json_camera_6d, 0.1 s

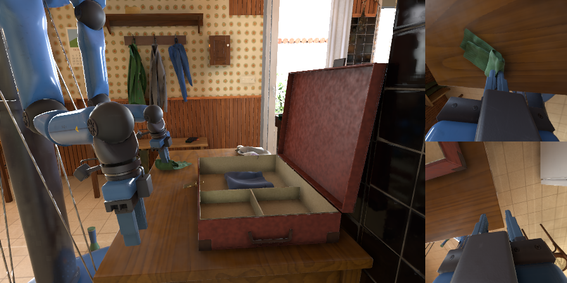R -155 182 477, 11 96 24, 0 24 -97, 40. L -211 80 1053, 11 84 53, -28 53 -80, 6. Base. Camera 388, -2 -97 -24
{"right": {"position": [-0.155, 0.182, 0.477], "rotation": [0.993, -0.112, -0.025, 0.003, 0.244, -0.970], "gripper": 0.040}, "left": {"position": [-0.211, 0.080, 1.053], "rotation": [0.952, 0.060, -0.300, -0.284, 0.535, -0.796], "gripper": 0.006}, "base": [0.000, 0.000, 0.000]}

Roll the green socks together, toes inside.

{"right": {"position": [-0.155, 0.181, 0.477], "rotation": [0.993, -0.111, -0.025, 0.003, 0.244, -0.970], "gripper": 0.040}, "left": {"position": [-0.209, 0.075, 1.057], "rotation": [0.943, 0.071, -0.324, -0.322, 0.432, -0.843], "gripper": 0.000}, "base": [0.000, 0.000, 0.000]}
